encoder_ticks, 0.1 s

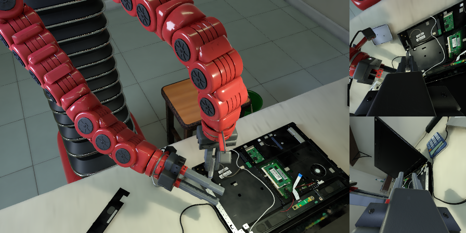R joints -14 15 -4 3 137 -9 -82, 761 173 112, 77 61 -16, 13 -40 -91, 24. L joints -26 29 20 -2 3 -26 149, 692 199 124, 1 -1 -100, 29 96 0, 10. Torso joints 732. Camera 1018 -49 763, -60 27 -75, 43 91 -1
1885,2224,2008,2082,3604,1947,1119,24,1752,2374,2272,2027,2084,1748,3745,10,732

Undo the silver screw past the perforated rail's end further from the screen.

1887,2222,2006,2084,3596,1948,1126,24,1748,2380,2276,2021,2073,1751,3541,0,732
